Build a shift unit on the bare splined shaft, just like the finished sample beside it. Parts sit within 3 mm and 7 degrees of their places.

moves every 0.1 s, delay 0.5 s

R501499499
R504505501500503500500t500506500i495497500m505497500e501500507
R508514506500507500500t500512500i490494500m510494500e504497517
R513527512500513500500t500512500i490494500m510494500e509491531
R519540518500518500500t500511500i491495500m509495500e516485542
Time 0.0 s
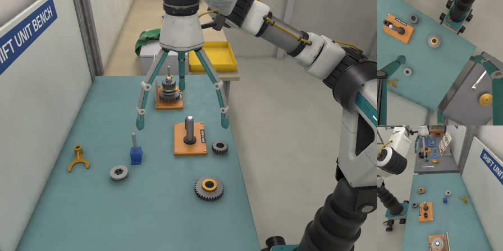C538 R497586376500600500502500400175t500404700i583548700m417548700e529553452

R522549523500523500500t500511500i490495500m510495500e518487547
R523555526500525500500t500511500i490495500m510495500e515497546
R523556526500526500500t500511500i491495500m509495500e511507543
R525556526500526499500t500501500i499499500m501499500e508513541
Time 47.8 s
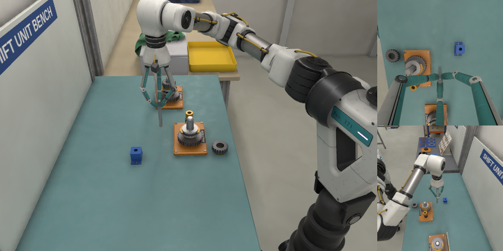C538 R483629457498600501412498548007t500490698i509504699m491505699e545592514

R523504517
R517512512
R510516507
R505513502
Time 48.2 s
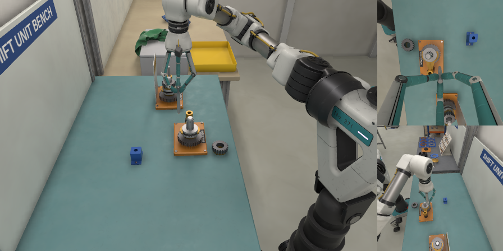C538 R495624466498600501412498548007t500490698i509505699m492505699e558593520

hold
R502502499
hold
R502499499500500501500
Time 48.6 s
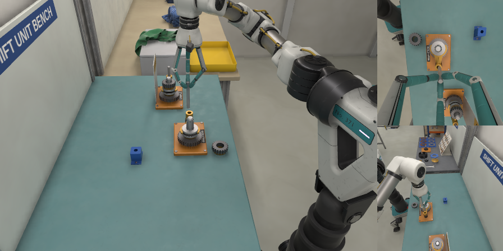C538 R502627472499600501412498548007t500491698i509505699m492505699e569591522

hold
hold
R501499499500500501500
R501501499
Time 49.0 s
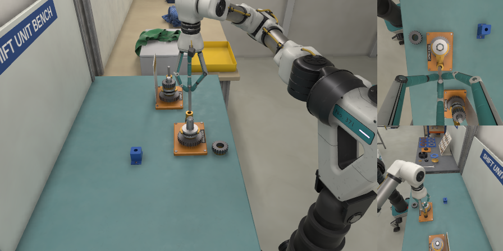C538 R502629472499600501412499548007t500491698i509505699m492505699e570591522

R501503499500500501500
R502505499i481493492m517491493
R501507499500500501500
R501508500
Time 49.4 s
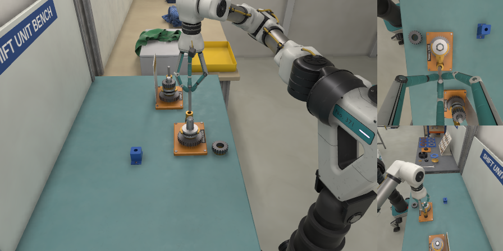C538 R502629472498600501412498548007t500491698i509505699m492505699e571591522

R501506500
hold
hold
hold
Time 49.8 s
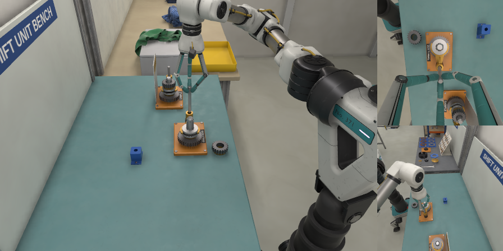C538 R502631472497600501412497548007t500491698i509505699m491505699e572591523

hold
R502505499
R501512499
R501516499
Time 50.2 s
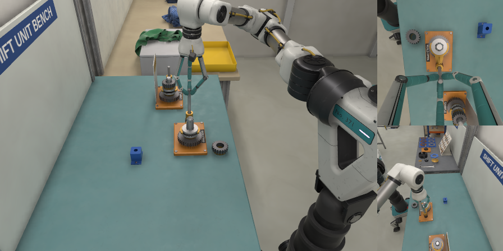C538 R502633472497600501412497548007t500491698i508505699m491505699e573591523

R501517499
R501521499t500509497m518492493
R502524499
R502524499
R502520499
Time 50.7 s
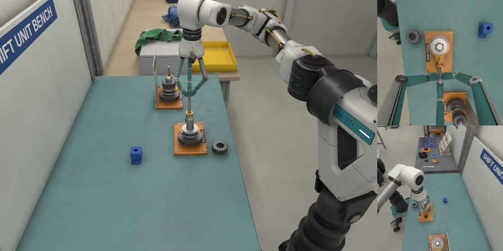C538 R502635472497600501412497548007t500491698i508505699m491505699e574590523

R502513498
hold
hold
hold
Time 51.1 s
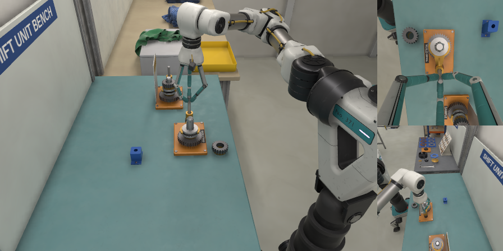C538 R502644472497600501412497548007t500491698i508505699m491505699e577590523

hold
R501499499t500505499i491496497m510496497
R501498500t500499500i500500501m500500501
Ri501500500m499500500
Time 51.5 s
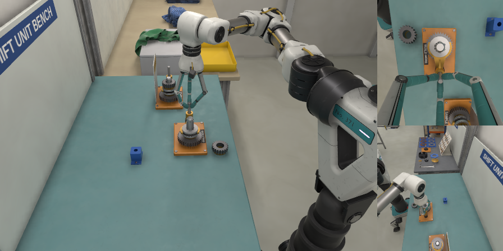C538 R502647472497600501412497548007t500491698i508505699m491505699e578589523

R501496500t500498500i501501500m499501500
R501487499t500498500i501501499m499501499e499504500
R501475499t500497500i502501500m498501500
R500459499t500491501i508505500m492505500
R500447499t500485501i513507500m487507500
R500442498t500481501i516509500m484509500
R501444498t500481500i516509500m484509500
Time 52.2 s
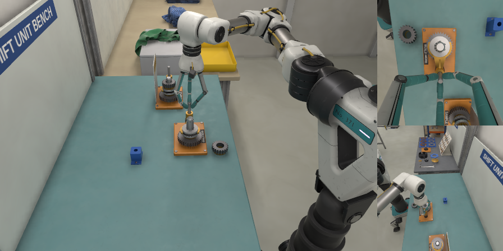C538 R502645472497600501412497548012t500488698i511507699m489506699e578590523

R501454498t500482500i516509500m484509500
R501466499t500485500i514508500m486508500e487495497
R502479499t500491500e495494499
R502489499
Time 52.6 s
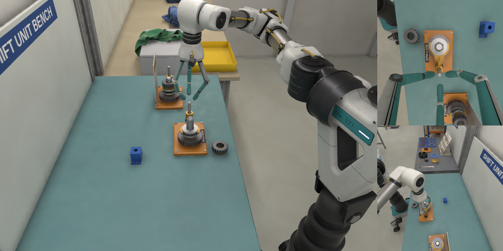C538 R501632472496600501412496548041t500472699i523513699m477513699e573591523

hold
hold
hold
B499501500
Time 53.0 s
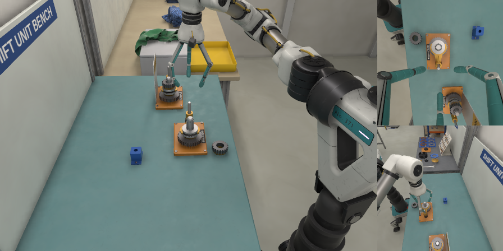C538 R501620472497600501412497548083t500452699i541524700m459524700e567590522

B495507498
B486518495
B477531493
B471540491
B468544489
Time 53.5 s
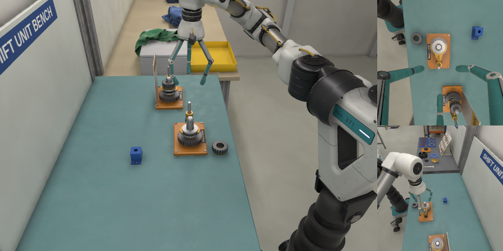C538 R501619472497600501412497548084t500451699i542524699m458524699e567589522

B469543489
B473536491
B480525493
B489513496
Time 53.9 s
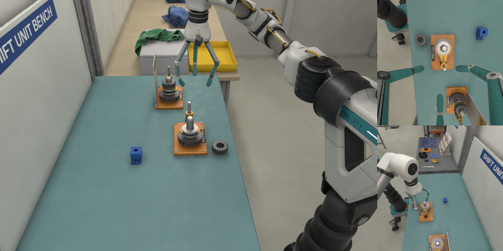C538 R515620467497600501413497550084t500451699i542524699m458524699e581589514

hold
hold
hold
hold
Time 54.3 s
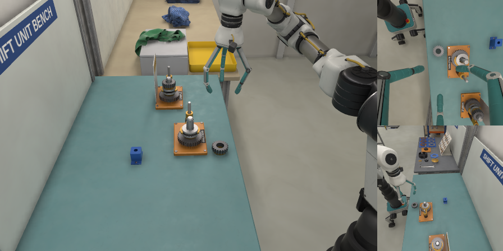C538 R533618455497600502415496552084t500451699i542524699m458524699e601589502

hold
hold
hold
hold
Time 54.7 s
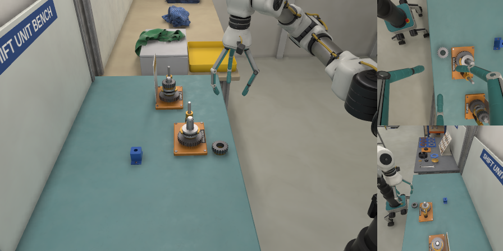C538 R534620457497600501415497553084t500451699i542524699m458524699e603589502

hold
R501500499500499500500
R499504495500496500500
R497511489500491499500
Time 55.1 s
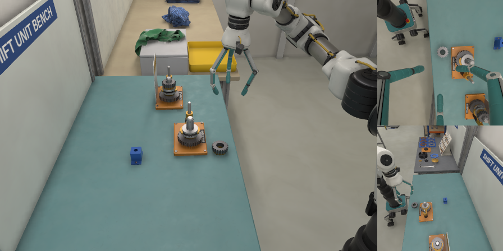C538 R534619456497600501415497552084t500451699i542524699m458524699e602589502

R494522483500485499500
R492533478500480499500
R492546477500477499500
R492556477500478499500
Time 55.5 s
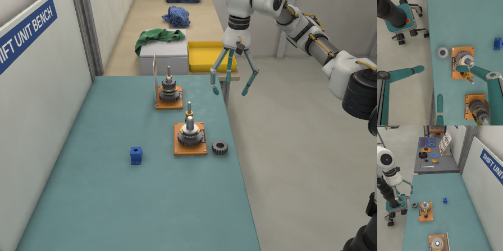C538 R534620455497600501414497551084t500451699i542524699m458524699e602589502

R494565481500481499500
R495569486500486499500
R498569491500491500500
R499565494
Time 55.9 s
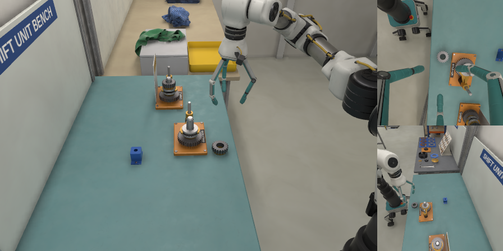C538 R531629450498600501406498535084t500451699i542524699m458524699e600589502

R501553497500497501500
R502538498e505502501
R502522499
hold
